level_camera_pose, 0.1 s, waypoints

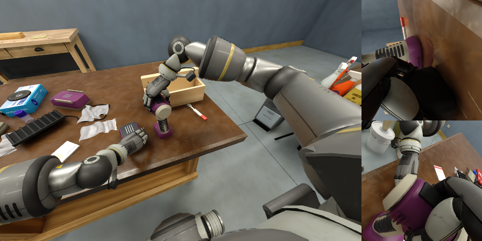R -80 300 340, 0 100 1, -87 0 -49, 44, tips 13 10 104, 16 68 105, 3 66 106, -11 69 102, -23 80 90. L -188 418 269, -38 61 69, -87 1 -49, 77, tips 13 4 104, 18 -89 104, 3 -82 106, -11 -81 103, -24 -88 85. Camera 1328, 0 74 67, 100 0 0
R480575335500600501413500451044t500500500i500500500m500500500r500500500l500500500 L453604317462561569413501451077t500500500i500500500m500500500r500500500l500500500

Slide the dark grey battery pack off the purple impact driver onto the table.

R480576335499600501413500450029t501540487i500475495m501487496r501494499l500499501 L453605317462561569413500451062t501456495i499524503m501521497r501506501
